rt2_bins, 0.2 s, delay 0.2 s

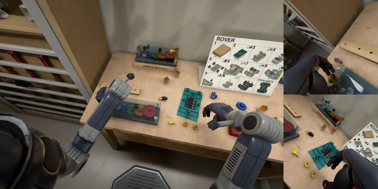R 399 -219 144, 0 0 -100, 97 26 0, 36, tips 15 21 124, 24 72 126, 6 72 125, -10 40 66, -21 39 59. L 436 257 83, 0 0 -100, -38 -92 0, 30, tips 15 -24 124, 24 -69 125, 6 -70 125, -10 -41 62, -21 -40 56. Base. Head 12 55. Camera 103 15 684, 56 12 -82, 21 -98 0

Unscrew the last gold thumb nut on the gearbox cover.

0 128 128 128 128 128 128 159 128 128 128 128 128 128 128 128 128 128 128 128 128 128 128 127 128 129 127 129 59 174 128 128 128 128 128 128 128 128 128 128 128 129 128 128 128 128 128 128 128 128
